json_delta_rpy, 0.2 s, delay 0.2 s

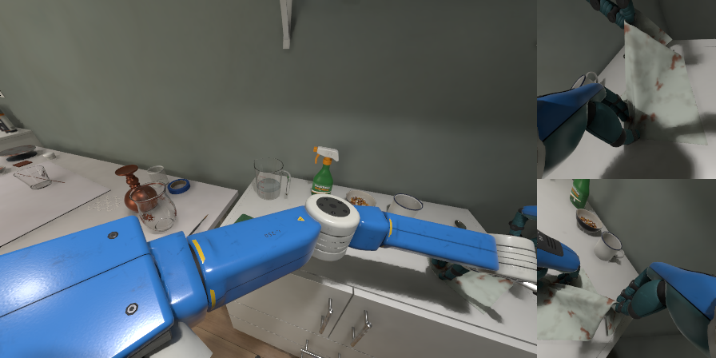R 701 -321 227, 0 0 -100, 82 57 0, 0, tips 15 36 125, 20 50 125, 5 48 126. L 621 -214 115, 0 0 -100, -100 -8 0, 27, tips 14 -26 124, 21 -68 125, 4 -68 125. Base. Head 33 35. Camera 127 46 611, 69 45 -57, 55 -84 0

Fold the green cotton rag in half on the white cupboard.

{"left": {"grip": 0.12, "thumb": {"thumb_x": -0.4, "thumb_y": -1.9, "thumb_z": 0.2}, "index": {"index_x": 0.0, "index_y": 3.9, "index_z": 0.1}, "middle": {"middle_x": 0.0, "middle_y": 4.1, "middle_z": 0.0}}}
